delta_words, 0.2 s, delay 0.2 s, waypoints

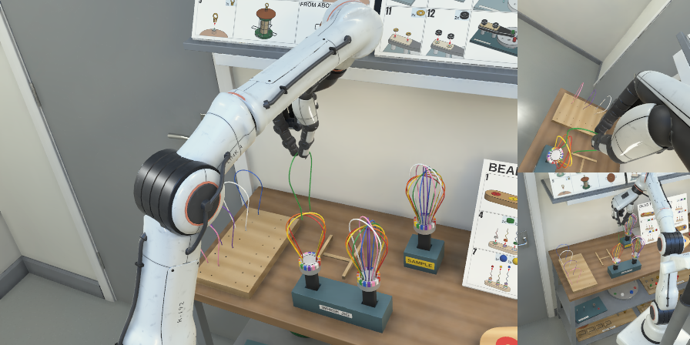R -16 684 1038, 2 100 -3, -79 4 62, 0, tips 22 56 177, 24 76 179, 9 62 98, -14 58 87, -31 57 78. Base. Camera 1098, -8 57 81, 99 14 0

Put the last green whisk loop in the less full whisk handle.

R down 30 tipaway 1 cw 1t501504499i500497499m500500501r500500500l501500500 B500500500
